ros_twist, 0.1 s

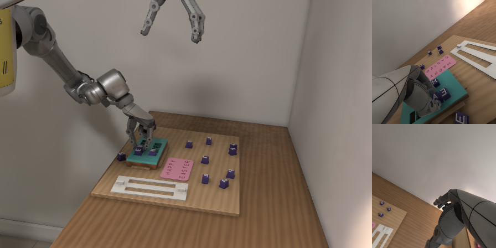R 630 6 1322, 0 0 -100, 100 0 0, 104, tips 9 -10 133, 25 112 135, 7 113 135, -11 113 131. L 461 297 898, 0 0 -100, -99 -14 0, 7, tips 16 -34 134, 17 -65 136, 7 -49 68, -11 -46 60. Base. Camera 901 -884 1431, -22 92 -33, 96 27 9

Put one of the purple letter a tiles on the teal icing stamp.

right_twist: {linear: {x: 0.000, y: 0.000, z: 0.000}, angular: {x: 0.00, y: 0.00, z: 0.00}}
right_gripper: {position: 0.104}
right_thumb: {thumb_x: 0.000, thumb_y: 0.000, thumb_z: 0.000}
right_index: {index_x: 0.000, index_y: 0.000, index_z: 0.000}
right_middle: {middle_x: 0.000, middle_y: 0.000, middle_z: 0.000}
right_ring: {ring_x: 0.000, ring_y: 0.000, ring_z: 0.000}
left_twist: {linear: {x: 0.002, y: 0.001, z: -0.009}, angular: {x: 0.00, y: 0.00, z: 0.00}}
left_gripper: {position: 0.000}
left_thumb: {thumb_x: 0.000, thumb_y: 0.000, thumb_z: 0.000}
left_index: {index_x: 0.000, index_y: 0.000, index_z: 0.000}
left_middle: {middle_x: 0.000, middle_y: 0.000, middle_z: 0.000}
left_ring: {ring_x: 0.000, ring_y: 0.000, ring_z: 0.000}
cmd_vel: {linear: {x: 0.000, y: 0.000}, angular: {z: 0.00}}
